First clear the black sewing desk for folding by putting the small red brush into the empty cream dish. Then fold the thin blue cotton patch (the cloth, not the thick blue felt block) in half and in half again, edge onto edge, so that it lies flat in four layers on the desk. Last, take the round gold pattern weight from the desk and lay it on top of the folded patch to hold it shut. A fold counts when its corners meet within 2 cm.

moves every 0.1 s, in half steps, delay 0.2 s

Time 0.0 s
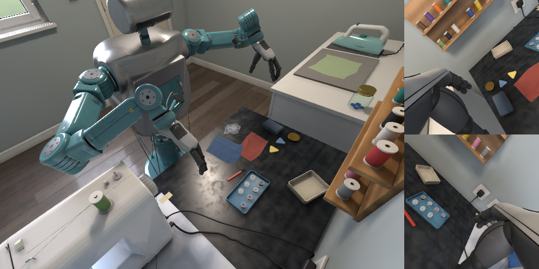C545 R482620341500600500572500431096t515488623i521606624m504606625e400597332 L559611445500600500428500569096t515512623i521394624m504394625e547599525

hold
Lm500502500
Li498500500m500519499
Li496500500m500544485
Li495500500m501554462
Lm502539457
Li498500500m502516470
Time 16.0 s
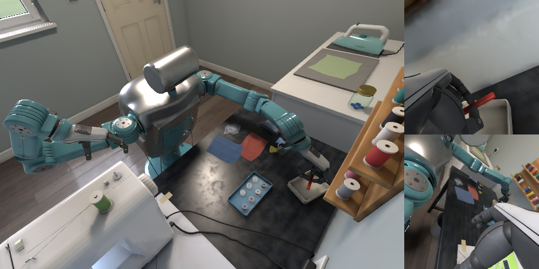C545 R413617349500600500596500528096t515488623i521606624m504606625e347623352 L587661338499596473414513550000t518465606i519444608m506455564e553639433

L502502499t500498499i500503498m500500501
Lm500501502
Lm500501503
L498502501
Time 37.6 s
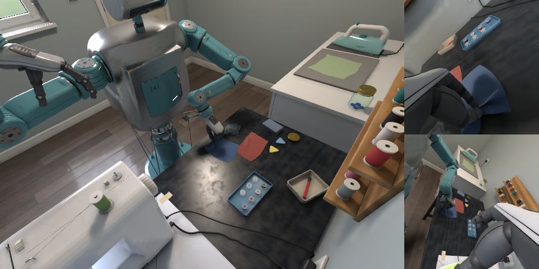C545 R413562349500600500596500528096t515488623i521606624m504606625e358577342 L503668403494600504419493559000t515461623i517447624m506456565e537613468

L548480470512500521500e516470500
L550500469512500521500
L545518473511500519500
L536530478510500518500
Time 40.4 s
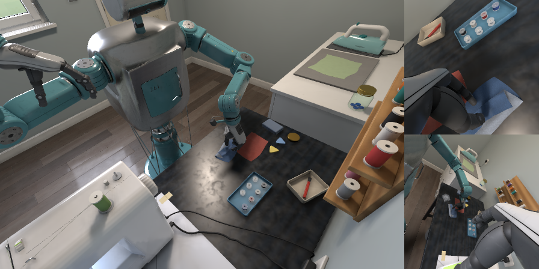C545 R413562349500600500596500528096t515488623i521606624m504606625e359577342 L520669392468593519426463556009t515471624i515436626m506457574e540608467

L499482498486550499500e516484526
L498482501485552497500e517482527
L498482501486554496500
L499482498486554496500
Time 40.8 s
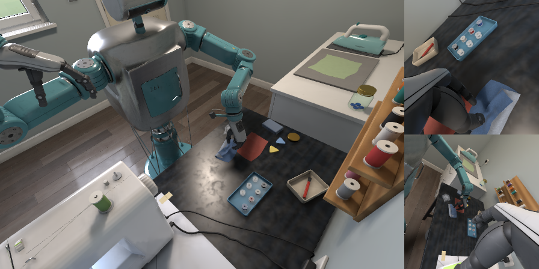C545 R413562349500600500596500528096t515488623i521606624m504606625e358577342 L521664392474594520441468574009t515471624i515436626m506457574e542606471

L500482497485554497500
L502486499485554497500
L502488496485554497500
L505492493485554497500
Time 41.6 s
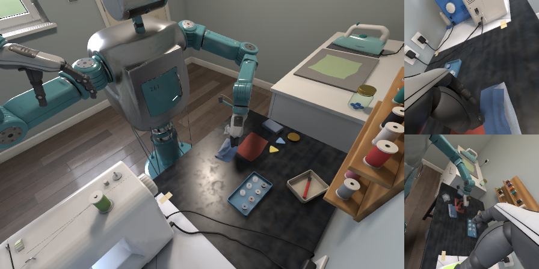C545 R413562349500600500596500528096t515488623i521606624m504606625e358577342 L522658390494599512513489599009t515471624i515436626m506457574e546602478

L508502491489542496500
L505502493490532498500e497500490
L503502495493520498500
L503500497497510500500
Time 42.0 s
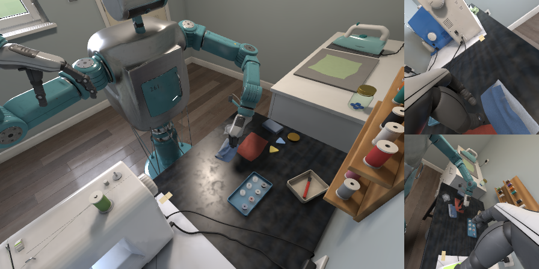C545 R413562349500600500596500528096t515488623i521606624m504606625e358577342 L524658388499600504547497588009t515471624i515436626m506457574e545603476

L502500499500504500500
hold
hold
L485506510500502500500
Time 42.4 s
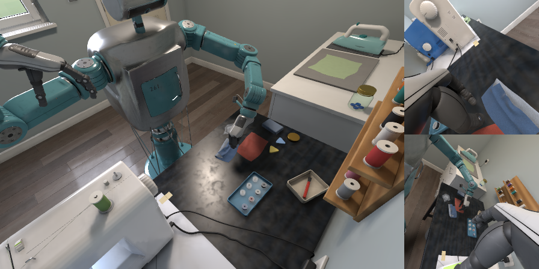C545 R413562349500600500596500528096t515488623i521606624m504606625e358577342 L525658387500600500559500581009t515471624i515436626m506457574e545603475

L470514520500504500500
L457522530500506500500
L451526535500508500500
L454528533
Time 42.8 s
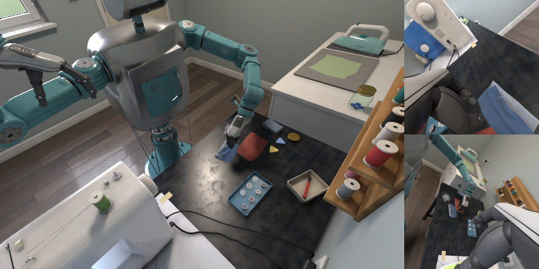C545 R413562349500600500596500528096t515488623i521606624m504606625e358577342 L522659388500600500560500580009t515471624i515436626m506457574e545604477

L466528525500504500500
L482528513
L495528504
L505522496
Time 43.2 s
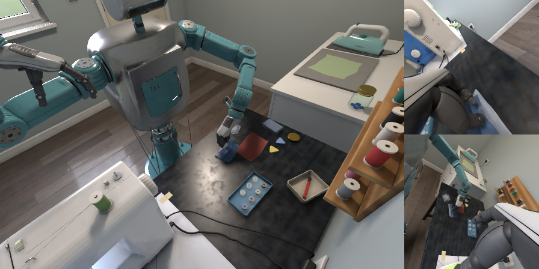C545 R413562349500600500596500528096t515488623i521606624m504606625e358577342 L512665395500600500563500577009t515471624i515436626m506457574e545607481

L506516495
L509508492
L511502491
L512500490
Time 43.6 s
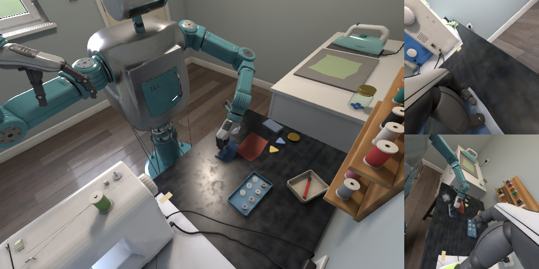C545 R413562349500600500596500528096t515488623i521606624m504606625e358577342 L512670395500600500564500577009t515471624i515436626m506457574e544610481

L511502491
L505500493
L503500497
hold
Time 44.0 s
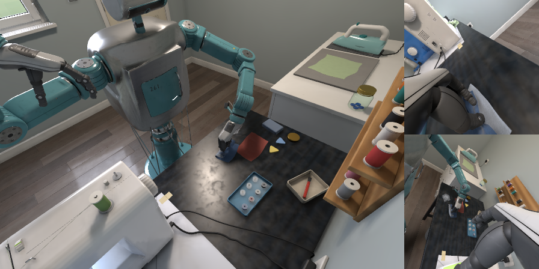C545 R413562349500600500596500528096t515488623i521606624m504606625e358577342 L515671393500600500564500577009t515471624i515436626m506457574e543610479

L500500500
hold
L502500499
L505500493
L510502490
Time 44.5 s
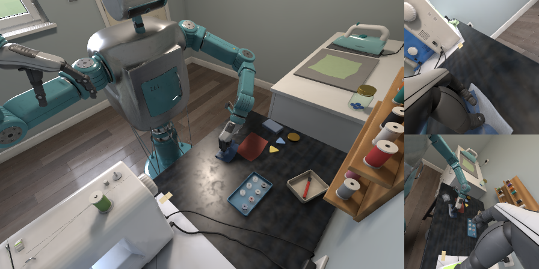C545 R413562349500600500596500528096t515488623i521606624m504606625e358577342 L515671393500600500564500577009t515471624i515436626m506457574e543610479

L513502487
L513500487e499494486
L511500485e500492484
L510500487
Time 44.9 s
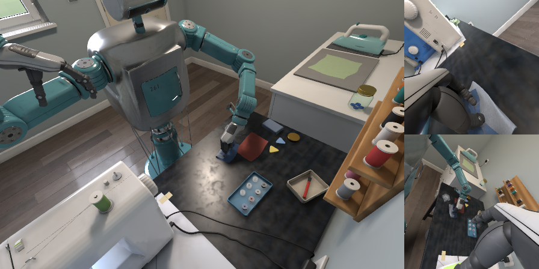C545 R413562349500600500596500528096t515488623i521606624m504606625e358577342 L517671391500600500564500577009t515471624i515436626m506457574e543610477

L511500488
L513500487
L513500487
L510500490
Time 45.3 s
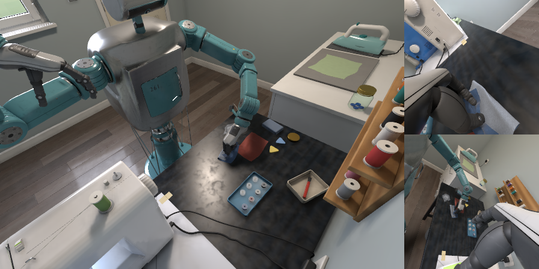C545 R413562349500600500596500528096t515488623i521606624m504606625e359577342 L519671388500600500564500577009t515471624i515436626m506457574e542609475

L505500493
hold
hold
hold
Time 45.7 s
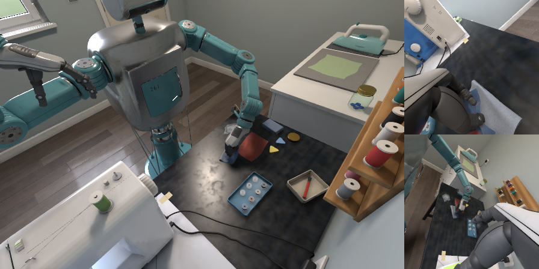C545 R413562349500600500596500528096t515488623i521606624m504606625e359577342 L521671386500600500564500577009t515471624i515436626m506457574e542609473

hold
L494500505
L486500511
L483500514
L483500514
L483500514
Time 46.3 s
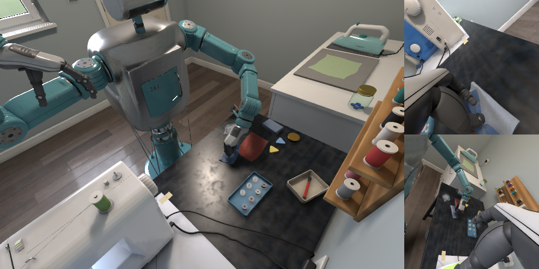C545 R413562349500600500596500528096t515488623i521606624m504606625e359577342 L520671387500600500564500577009t515471624i515436626m506457574e542609474

L485500513
L491500508
hold
hold
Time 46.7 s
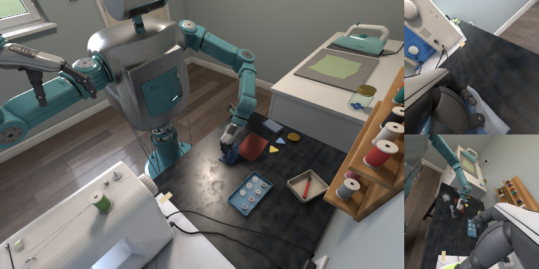C545 R413562349500600500596500528096t515488623i521606624m504606625e358577342 L516671390500600500564500577009t515471624i515436626m506457574e543610476

L495500507500492500500
L489500512500482500500
L486500514500476500500
L489500512500478500500
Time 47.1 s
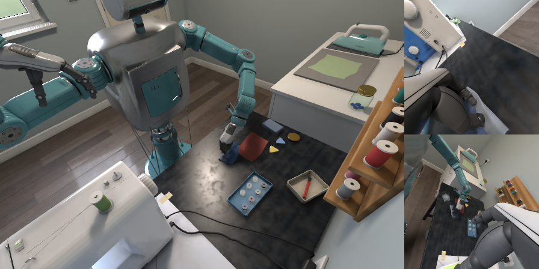C545 R413562349500600500596500528096t515488623i521606624m504606625e359577342 L515671391500600500562500578009t515471624i515436626m506457574e543610477

L494500508500486500500
hold
hold
hold
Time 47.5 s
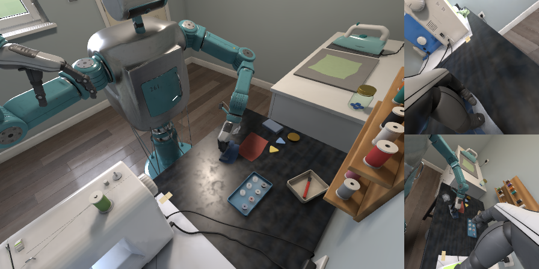C545 R413562349500600500596500528096t515488623i521606624m504606625e358577342 L513671393500600500550500587009t515471624i515436626m506457574e544610481

L500484500t500495500i501506500
L500468500500498500500
L502466499500488500500i501506500
L503476497500474500500t500496500i500504500e506486508
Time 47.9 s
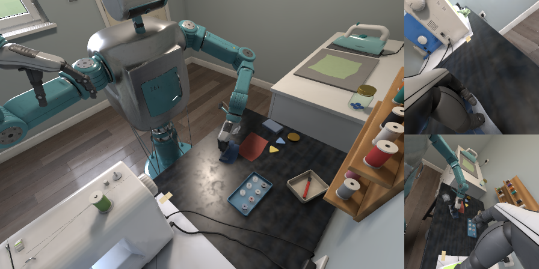C545 R413562349500600500596500528096t515488623i521606624m504606625e359577342 L513670393500600500550500587008t515470624i515437626m506457574e544609481

L506480498500458500500t500498500i500501499
L506480498500446500500t500497499i500505498m500500499
L507482496500442500500t500499500i500501500m499500500
L509484492500440500500t500499500i500501500m500500499
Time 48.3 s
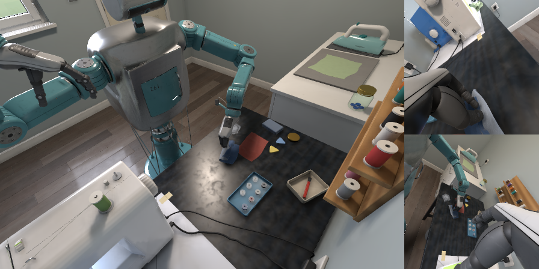C545 R413562349500600500596500528096t515488623i521606624m504606625e358576342 L514664393500600500533500594000t515465624i516443626m506456574e545607483

L509488492500438500500t500495499i500504499m500500498
L512490493500438500500t500494498i501505498m500500497
L515492490500438500500t500501501i500497501m500500501
L517494489500438500500
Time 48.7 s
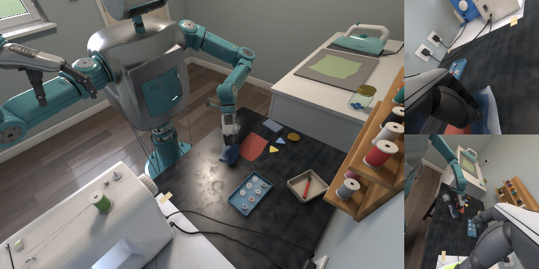C545 R413562349500600500596500528096t515488623i521606624m504606625e358576342 L516660392500600500490500599000t515462624i516446625m506456573e544611483

L517496489500440500500t500502501i499497501e481516464
L517498489500440500500e480514460
L517498489500438500500e476514455
L517498489500440500500
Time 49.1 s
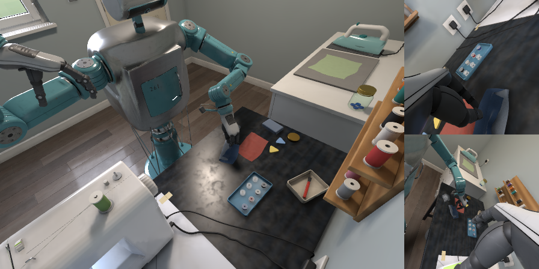C545 R413562349500600500596500528096t515488623i521606624m504606625e358576342 L519659390500600500452500588000t515463625i516444625m506456574e540615477

L515498490500446497500
L512498493502454499500
L509498495502466499500
L507500496500478500500
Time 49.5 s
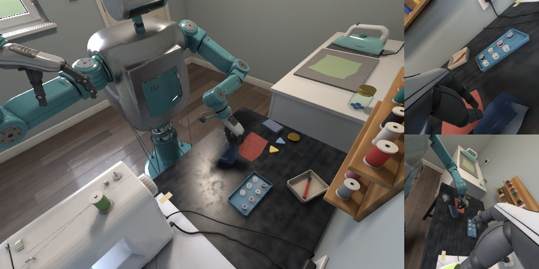C545 R413562349500600500596500528096t515488623i521606624m504606625e358577342 L523659387500600500416500555000t515463624i516444625m506456574e534618467

hold
hold
hold
L488508507500500497500
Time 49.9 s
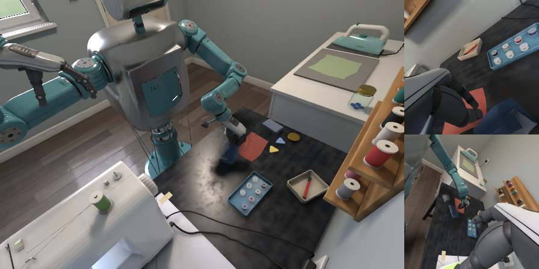C545 R413562349500600500596500528096t515488623i521606624m504606625e358577342 L524658387499600500408500539000t515463624i516444625m506456574e531619463

L477518516
L465526524499500496500
L462530529499500496500e492520512
L469534523497500497500e493516511
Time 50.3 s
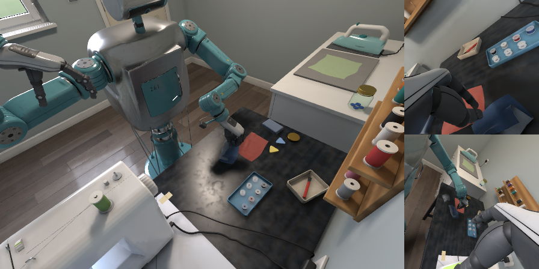C545 R413562349500600500596500528096t515488623i521606624m504606625e358577342 L522660388501600500408501539000t515463624i516444625m506456574e530621464

L482536513
L491532505
L498526501
L500520500
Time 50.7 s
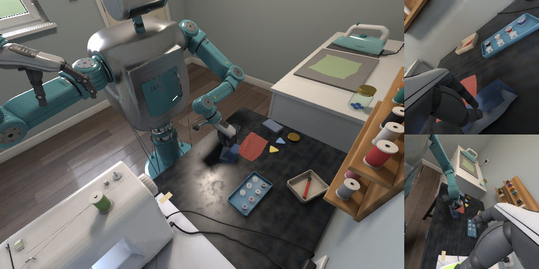C545 R413562349500600500596500528096t515488623i521606624m504606625e358577342 L516667393503600498408504539000t515463624i516444625m506456574e529624466

L500518500
L500512500
hold
hold
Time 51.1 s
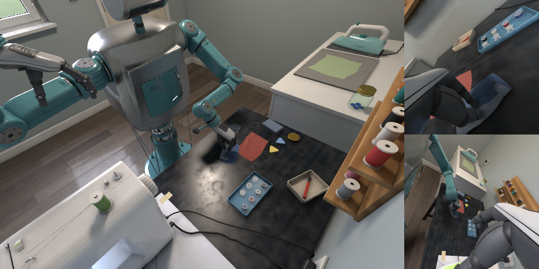C545 R413562349500600500596500528096t515488623i521606624m504606625e359577342 L516671393503600498408504539000t515462624i516444625m506456574e528626467

hold
hold
Li501498500
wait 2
Li501498500
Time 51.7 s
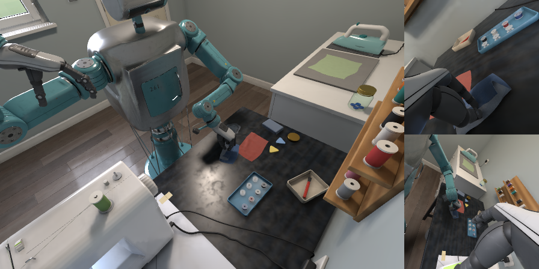C545 R412562349500600500596500528096t515488623i521606624m504606625e358577342 L516672393503600498408503539000t515462624i516444625m506456574e528626467

hold
Li501498500
Li501498500
hold
Li501498500
hold
Li501498500
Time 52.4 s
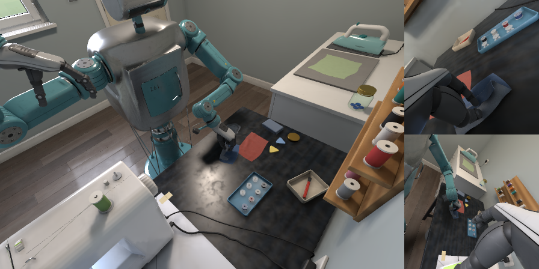C545 R412562349500600500596500528096t515488623i521606624m504606625e358577342 L516672393503600498408503539000t515462624i518441625m506456574e528626467

Li501498500
Li501490501
L501504502i501489501
Li501489500
Li501489500
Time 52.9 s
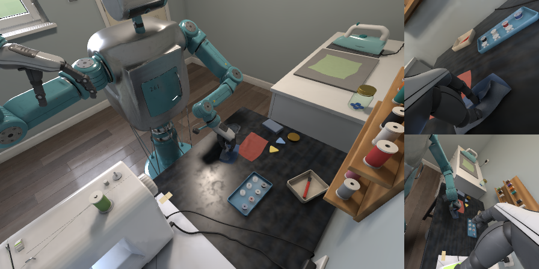C545 R412562349500600500596500528096t515488623i521606624m504606625e358577342 L516672393503600498408503539002t515462624i520434625m506456574e528626467

Li500488500
Li500491500
hold
hold
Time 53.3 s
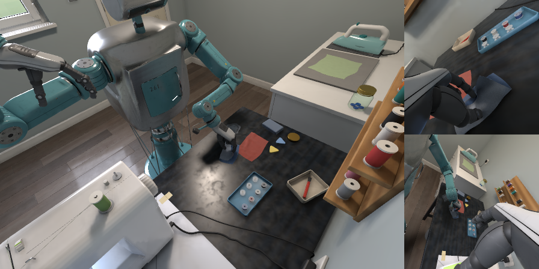C545 R413562349500600500596500528096t515488623i521606624m504606625e358577342 L516671393503600498408503539009t515462624i521419626m506456574e528626467

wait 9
Li500492500
Li500496501
Li500497501
Li500498500
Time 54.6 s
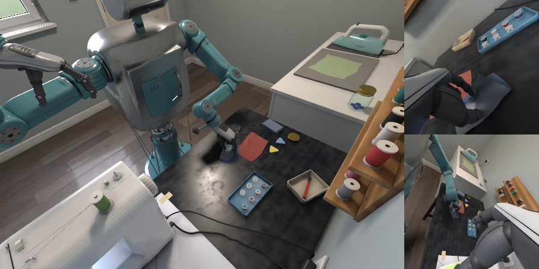C545 R413562349500600500596500528096t515488623i521606624m504606625e358577342 L516671393503600498408503539012t515462624i521414626m506456574e528626467

Li500496500
Li500496500
Li500497500
Li500497500
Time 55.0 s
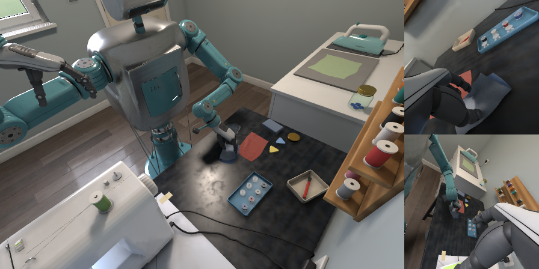C545 R413562349500600500596500528096t515488623i521606624m504606625e358577342 L516671393503600498408503539014t515462624i521410626m506456574e528626467

Li500497500
Li500497500
Li500496499
Li500496499
Li500496499
L500504500498500494500i500498500
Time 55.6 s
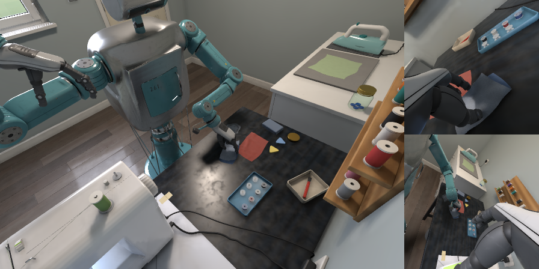C545 R413562349500600500596500528096t515488623i521606624m504606625e358577342 L516671393503600498408503539018t515462624i521401626m506456574e528626467

L500502500497500490500i500499500
L498502501496500493500i500499500
L500504500
hold
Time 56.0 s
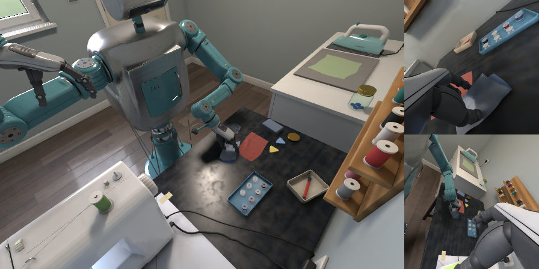C545 R413562349500600500596500528096t515488623i521606624m504606625e358577342 L516671393506600497408507539020t515463624i521398625m506456574e527627467

hold
Li501491496
Li501490496
hold
hold
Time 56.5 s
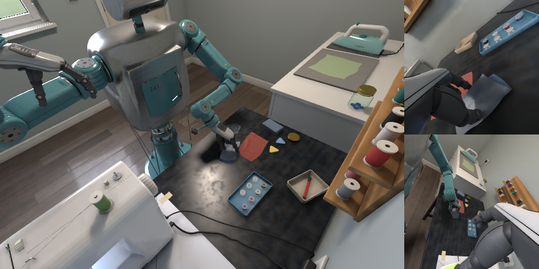C545 R413562349500600500596500528096t515488623i521606624m504606625e358577342 L515671393508600496408508539021t515462624i521395625m506456574e527627467

hold
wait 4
L504492499502500499500
L509482498
L518468493503500503500
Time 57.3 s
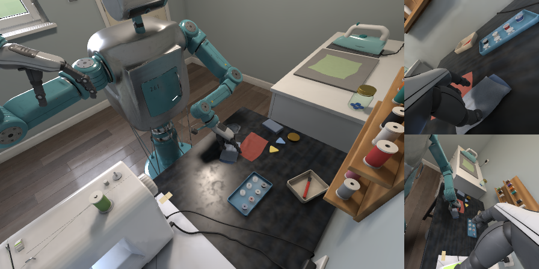C545 R413562349500600500596500528096t515488623i521606624m504606625e358577342 L515671393508600496408508539025t515462624i522387621m506456574e527627467

L528460487502500506500
L536458478502500509500e519468489
L540460472505500509500
L536468475504500507500
